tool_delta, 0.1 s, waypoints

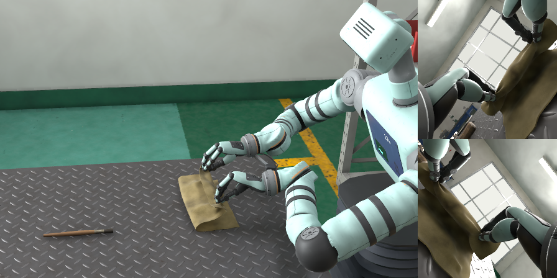R 20 843 1401, -70 70 -15, -64 -71 -30, 0, tips 12 32 106, 16 43 106, 4 42 106. L 51 845 1260, -70 70 -14, 71 70 -3, 0, tips 12 -33 106, 16 -44 106, 2 -41 105. Camera 913, 1 47 88, 100 -3 0

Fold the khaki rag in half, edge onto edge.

R502484502497499500500t502517494i501488496m500494497 L503515501504499500500t502482494i500512496m501504498
